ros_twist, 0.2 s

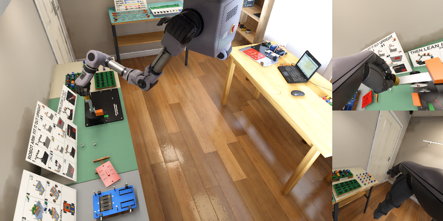R 473 -277 1247, 43 27 -86, 90 -22 38, 96, tips 15 -12 123, 26 105 124, 5 106 125, -16 106 122, -40 102 103. L 549 424 1109, -2 -1 -100, -30 -95 1, 16, tips 15 -32 124, 22 -64 125, 5 -63 125, -12 -58 121, -31 -59 109. Base. Camera -426 1021 1947, 41 -60 -69, -83 -56 0

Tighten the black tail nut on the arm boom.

right_twist: {linear: {x: 0.000, y: 0.000, z: 0.000}, angular: {x: 0.00, y: 0.00, z: 0.00}}
right_gripper: {position: 0.096}
right_thumb: {thumb_x: 0.000, thumb_y: 0.000, thumb_z: 0.000}
right_index: {index_x: 0.000, index_y: 0.000, index_z: 0.000}
right_middle: {middle_x: 0.000, middle_y: 0.000, middle_z: 0.000}
right_ring: {ring_x: 0.000, ring_y: 0.000, ring_z: 0.000}
right_little: {little_x: 0.000, little_y: 0.000, little_z: 0.000}
left_twist: {linear: {x: 0.000, y: 0.002, z: 0.001}, angular: {x: -0.04, y: 0.01, z: -2.20}}
left_gripper: {position: 0.001}
left_thumb: {thumb_x: -0.002, thumb_y: 0.021, thumb_z: 0.011}
left_index: {index_x: 0.000, index_y: -0.017, index_z: 0.006}
left_middle: {middle_x: 0.000, middle_y: -0.007, middle_z: 0.002}
left_ring: {ring_x: 0.000, ring_y: 0.000, ring_z: 0.000}
left_little: {little_x: 0.000, little_y: 0.000, little_z: 0.000}
cmd_vel: {linear: {x: 0.000, y: 0.000}, angular: {z: 0.00}}
